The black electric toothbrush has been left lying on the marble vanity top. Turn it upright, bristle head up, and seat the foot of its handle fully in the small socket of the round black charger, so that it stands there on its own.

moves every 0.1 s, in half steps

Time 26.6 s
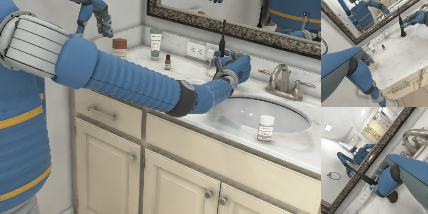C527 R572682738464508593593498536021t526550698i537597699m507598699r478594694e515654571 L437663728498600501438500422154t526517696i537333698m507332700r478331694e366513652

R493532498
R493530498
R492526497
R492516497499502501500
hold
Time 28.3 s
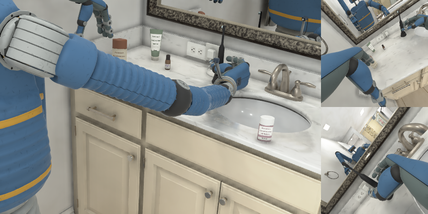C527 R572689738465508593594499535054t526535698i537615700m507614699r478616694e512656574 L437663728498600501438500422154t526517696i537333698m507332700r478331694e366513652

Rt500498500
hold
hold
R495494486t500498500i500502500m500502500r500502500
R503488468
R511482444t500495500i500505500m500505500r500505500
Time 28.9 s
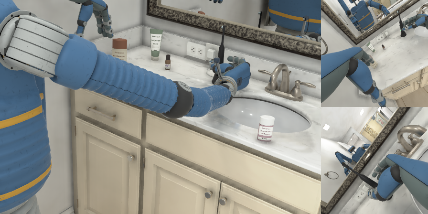C527 R573688736465509593594499535059t526532698i537617700m507618699r478618694e513656572 L437663728498600501438500422154t526517696i537333698m507332700r478331694e366513652

R515472421
R514462409t500493500i500507500m500507500r500507500
R510452404
R505450414t500494500i500506500m500506500r500506500
R497452432
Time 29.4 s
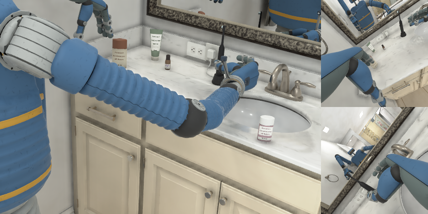C527 R577680719467510594594500534077t526524698i537626700m507627699r478627694e521659550 L437663728498600501438500422154t526517696i537333698m507332700r478331694e366513652

R491462454
R490476477
R491488490
hold
hold
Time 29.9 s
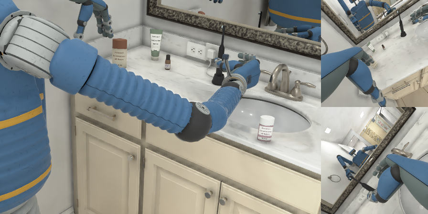C527 R577677715465509593594499535079t526522698i538627700m507628699r478628694e524658543 L437663728498600501438500422154t526517696i537333698m507332700r478331694e366513652

hold
hold
hold
hold
R491496502
hold
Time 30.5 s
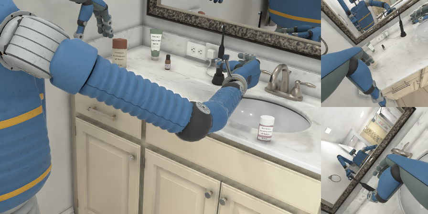C527 R577677715465509593594499535079t526522698i538627700m507628699r478628694e524658543 L437663728498600501438500422154t526517696i537333698m507332700r478331694e366513652

hold
hold
R493496498
hold
hold
R494496500
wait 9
R495504510t501504500i499499500r500496500
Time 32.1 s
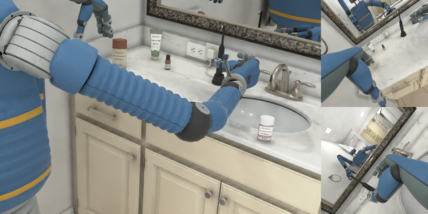C527 R576677715465509593594499535079t526522698i538627700m507628699r478628694e524658543 L437663728498600501438500422154t526517696i537333698m507332700r478331694e366513652

R495514521t501509500i499496500m501498500r500494500
R493522537t500505500i500495500m501495500
R491526546t500504500i500495500m500495500r500495500
R488526552497502500500t500502500i500495500m500495500
R489524553496502501500t500503500i500495500m500495500r500495500
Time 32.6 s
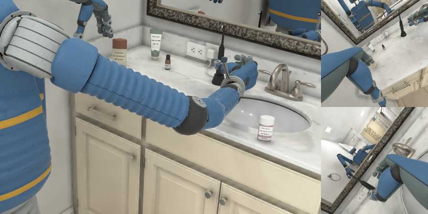C527 R576681721464508593593499536067t527529698i537622700m507623699r478621694e521657552 L437663728498600501438500422154t526517696i537333698m507332700r478331694e366513652

R486520556t500503500i500495500m500495500
R485520557t500504500i500495500m500495500r500495500
R482514560t500504500i500496500m500495500
R479512560t500501500i500499500m500499500r500497500
R477506551497504500500t500508498i500496499m500498499
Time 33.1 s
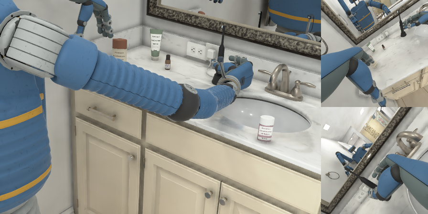C527 R574686734463509593593500537054t527534698i537614700m507615699r478615694e516655568 L437663728498600501438500422154t526517696i537333698m507332700r478331694e366513652

R480502540t500501500i500499500m500499500
R485498522t500508499i500495500m500497500
R490496509t499499501i500500501
Rt500504500i500498500m500499500
Rt500497500i500502500
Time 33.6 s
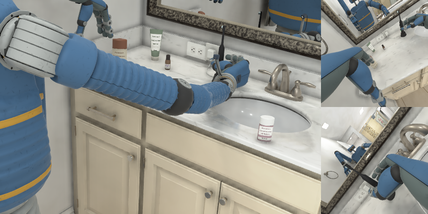C527 R572687739465510593594500535047t527539698i537611700m507613699r478614694e513655574 L437663728498600501438500422154t526517696i537333698m507332700r478331694e366513652

Rt500498500
Rt500502500i500496500m500497500r500496500
Ri500495500m500496500r500495500
Ri500495500m500496500r500495500
Rt500503500i500495500m500496500r500495500
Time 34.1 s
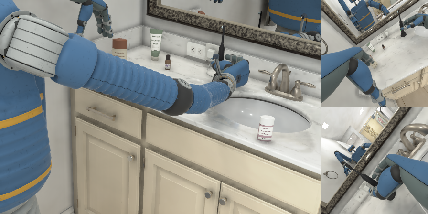C527 R572687740465510593594500535041t527542698i537607700m507609699r478609694e513655574 L437663728498600501438500422154t526517696i537333698m507332700r478331694e366513652

Ri500495500m500496500r500495500
Rt499503500i500495500m500496500r500495500
Rt499503500i500495500m500496500r500495500
Rt500503500i500495500m500496500r500495500
Rt500503500i500495500m500496500r500495500
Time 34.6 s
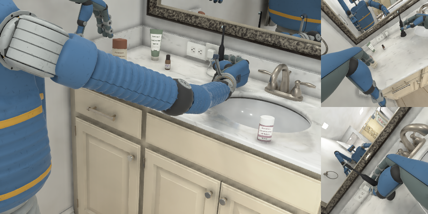C527 R572687740465510593594500535030t526545698i537599700m507603699r478601694e513655574 L437663728498600501438500422154t526517696i537333698m507332700r478331694e366513652

Rt500504500i500495500m500496500r500495500
Rt500504500i500495500m500496500r500495500
Rt500499500i500500499m500496500r500495500
Ri500500499m500496500r500500499
Rm500495500r500501500
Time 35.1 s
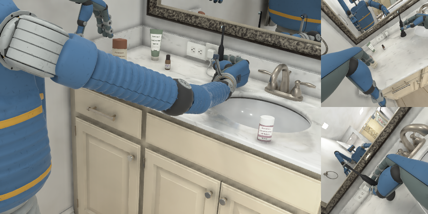C527 R572687740465510593594500535025t526546698i537596700m507598699r478595694e513655574 L437663728498600501438500422154t526517696i537333698m507332700r478331694e366513652

Rt500505499i500499500m499500500r500499500
Rt501513498i500495499m500499499r500499500
Rt502520495i500491497m500497497r501497499
Rt502520495i500489497m501494498r501496499
Rt501519495i500488497m500493498
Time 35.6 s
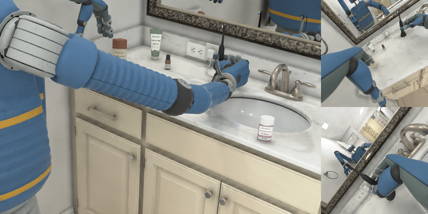C527 R572687740465510593594500535021t527549698i537596699m507597699r478596694e513655574 L437663728498600501438500422154t526517696i537333698m507332700r478331694e366513652

Rr500497499
Ri499488496r500497499
hold
hold
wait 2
R493498495
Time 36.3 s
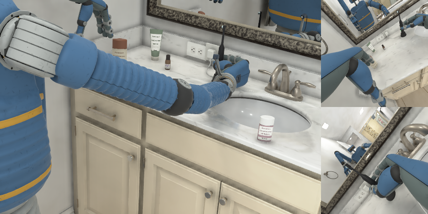C527 R572687740465510593594500535021t527549698i537595700m507596700r478595694e513655574 L437663728498600501438500422154t526517696i537333698m507332700r478331694e366513652

hold
hold
R493498495
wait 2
R495496494501500499500
R496494496503500497500
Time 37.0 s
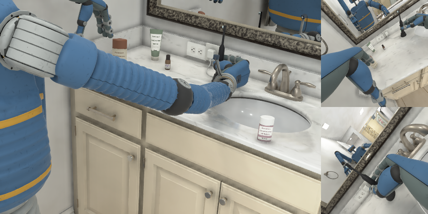C527 R572687739465510593594500535021t527549698i537595700m507596700r478595694e513655574 L437663728498600501438500422154t526517696i537333698m507332700r478331694e366513652

R496494496
R496496496
R493498495
R493500495
R493502495
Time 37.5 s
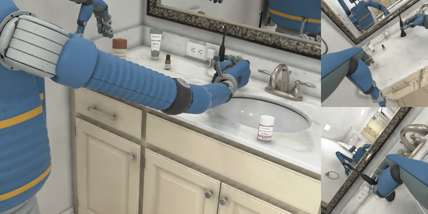C527 R573687739465509593594498535021t527549698i537596700m507596700r478594694e512655575 L437663728498600501438500422154t526517696i537333698m507332700r478331694e366513652

R493506495
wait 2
Rt499520494m501494497
hold
R492504494
hold
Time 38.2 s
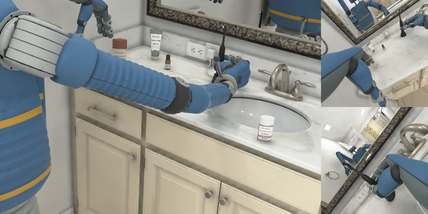C527 R573687739465508593594498535021t528549698i537596700m507596699r478594693e512655576 L437663728498600501438500422154t526517696i537333698m507332700r478331694e366513652

hold
hold
R493502495500500497500
R493502495499500496500
R493504495
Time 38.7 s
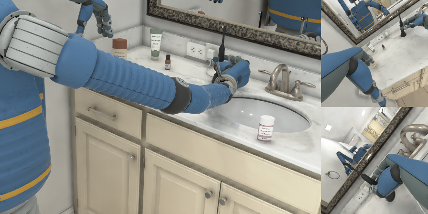C527 R572687739465509593593497536021t528549698i537596700m507596699r478594693e512655576 L437663728498600501438500422154t526517696i537333698m507332700r478331694e366513652

R493508495
R495510494
R495514494t498519495
hold
hold
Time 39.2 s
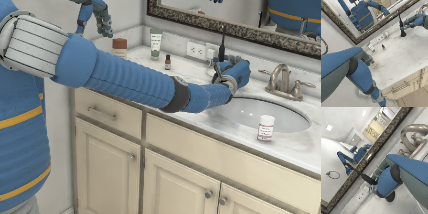C527 R573687740465508593593496536021t528549698i537596700m507596699r478594693e511654577 L437663728498600501438500422154t526517696i537333698m507332700r478331694e366513652

hold
hold
R492508494
R492504494t497514496i500491497m500496498r500499500
Rt499505499i500497499m500499499r500499500
Rt500499500i500501500m500501500r500501500
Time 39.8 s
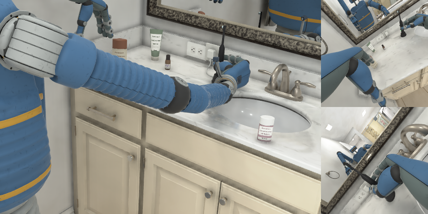C527 R572687740465509593593496536021t528549698i537596700m507596699r478594694e511655576 L437663728498600501438500422154t526517696i537333698m507332700r478331694e366513652

Rt500498500i500502500m500502500r500502500
Rt499497500i500503500m500503500r500504500
R493494495t500496500i500504500m500504500r500505500
Rt499489500i500514500m500513500r500513500
Rt499487500i500516500m500516500r500513500
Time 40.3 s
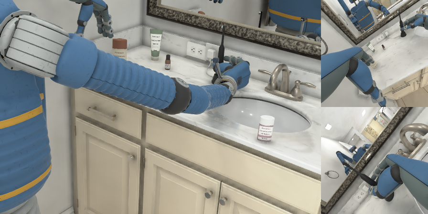C527 R573688739465509593593497535035t528542698i537603700m507603699r478601694e511655576 L437663728498600501438500422154t526517696i537333698m507332700r478331694e366513652

Rt499492500r500514500
Rt499497500r500509500
hold
hold
R492494491t500499500i500502500m500502501r500503500
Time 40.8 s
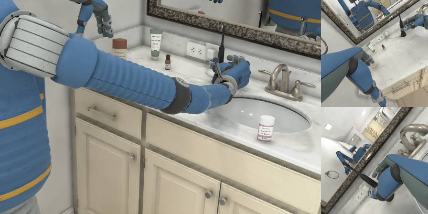C527 R573688739465509593593497535056t527533698i537616700m507616699r478616694e511655576 L437663728498600501438500422154t526517696i537333698m507332700r478331694e366513652

R500490476
R507484455t500497500i500503500m500503500r500503500
R516474431t500496500i500504500m500504500r500504500
R515464413i500503500r500503500
R511456406t500494500i500506500m500507500r500506500
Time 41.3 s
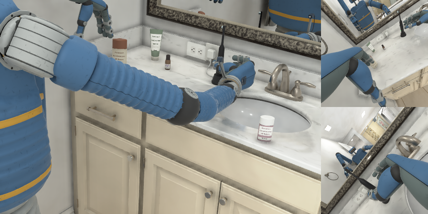C527 R576684729466510594594497534065t527529698i537621700m507621700r478622694e517657563 L437663728499600501438500422154t526517696i537333698m507332700r478331694e366513652

R504448407t500497500i500503500m500503500r500503500
R497450423t500493500i500506500m500506500r500506500
R491456443
R489470467t500496500
hold
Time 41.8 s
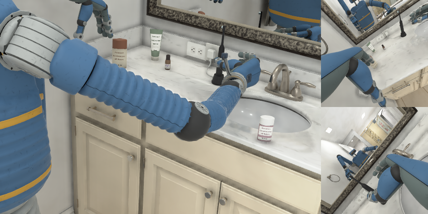C527 R577676716466510594594497534079t526522698i537627700m507628700r478628694e523659544 L437663728499600501438500422154t526517696i537333698m507332700r478331694e366513652

hold
hold
R494496497501500499500
L496496498
R494494497
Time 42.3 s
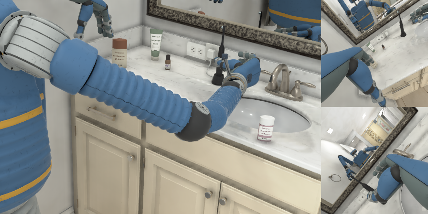C527 R577676715466510593594496535079t526522698i537627700m507628700r478628694e523658543 L437663728498600501438500422154t526517696i537333698m507332700r478331694e366513652

hold
hold
hold
hold
hold
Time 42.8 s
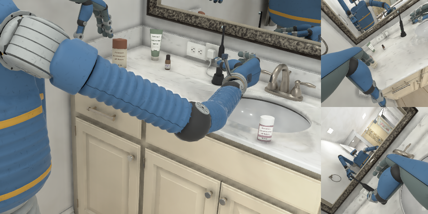C527 R577676715466510593594496535079t526522698i537627700m507628700r478628694e523658543 L437663728498600501438500422154t526517696i537333698m507332700r478331694e366513652

hold
hold
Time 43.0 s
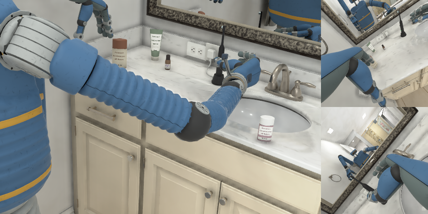C527 R577676715466510593594496535079t526522698i537627700m507628700r478628694e523658543 L437663728498600501438500422154t526517696i537333698m507332700r478331694e366513652

hold
hold
hold
hold
R494496500
done
